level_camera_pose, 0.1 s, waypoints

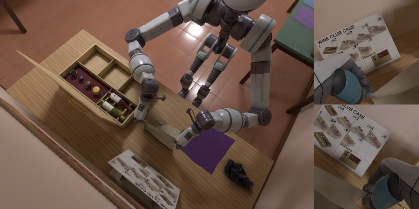R 2 1229 426, 2 100 -6, -52 -4 -86, 0, tips 20 51 153, 30 64 155, 6 61 152. L 218 1223 294, -17 98 6, 59 5 80, 0, tips 18 -61 149, 31 -63 155, 3 -60 154. Base. Camera 2197, 7 91 40, 100 -8 0
R500807356502600494448496414000t500500500i500500500m500500500 L555806324483598506559505580000t500500500i500500500m500500500 B500500500

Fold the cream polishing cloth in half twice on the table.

R504811360494599484451483414000t507536482i498473486m501492496 L560810329477597494554518582000t508475487i497528487m503511493
